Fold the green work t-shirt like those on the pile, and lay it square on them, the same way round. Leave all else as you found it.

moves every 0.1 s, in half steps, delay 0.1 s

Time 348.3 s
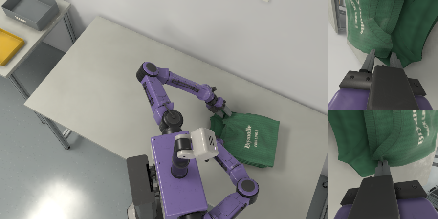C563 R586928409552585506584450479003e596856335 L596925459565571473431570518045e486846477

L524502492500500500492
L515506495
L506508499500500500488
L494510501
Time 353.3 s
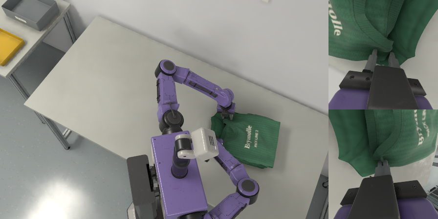C563 R586928409552585506584450479003e596856335 L597929457523597494406524524033e508849482

L500504500500500500493
hold
hold
hold
L500504500500500500493
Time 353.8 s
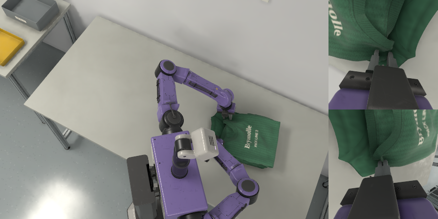C563 R586928408552585506584450479003e596856335 L597929457523597494406524524026e508849482

hold
L500504500
hold
L500504500500500500493
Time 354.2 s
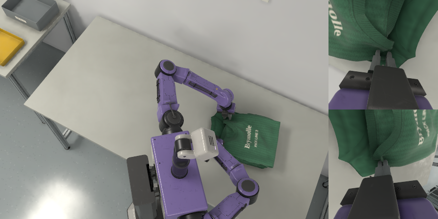C563 R586928408553585506584450479003e596856335 L597929457524597494406524524019e508849482

hold
L500504500
hold
L500504500499500502494
L500504500499500502494
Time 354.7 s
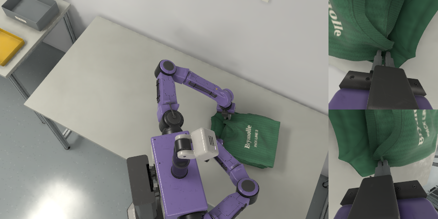C563 R586928408553585506584450479003e596856335 L597929457524597494406525524013e508849482

L500504500499500502495
hold
hold
hold
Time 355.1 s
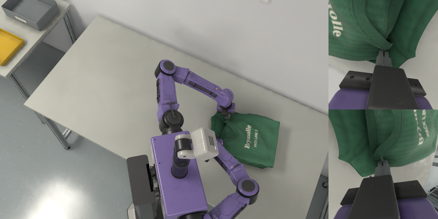C563 R586928408553585506584450479003e596856335 L597929457523597494406524524002e508849482

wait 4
R500498500 L502500501499500497500
R500494500 L502496501498500496500
R500490500 L502490501495500492500
R500486500501500503500e505498496 L503484502495500490500
R501482498e506498494 L503476502494500487500
